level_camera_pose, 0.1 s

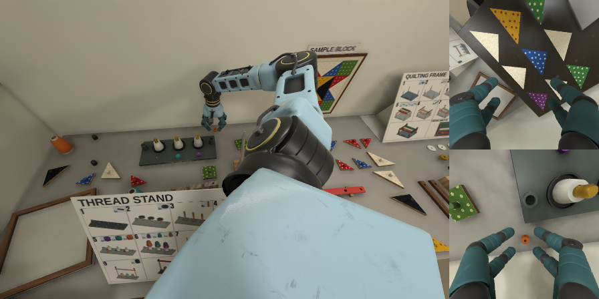R -46 572 582, 0 100 4, -100 0 6, 29, tips 18 -22 131, 19 23 131, -19 22 131, -19 -22 131. L -482 321 -189, 0 100 0, -55 0 -83, 80, tips 18 48 131, 19 -48 131, -19 -49 131, -19 48 131. Base. Head -64 52. Camera 634, 0 79 61, 100 0 0
R489643395500600504400500506029t500500500i500500500m500500500r500500500 L380580203500600500445500417080t500500500i500500500m500500500r500500500 B500500500 E500500

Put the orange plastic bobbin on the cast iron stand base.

R489649397500600505400500505029t500499500i500501500 L380580203500600500445500417081
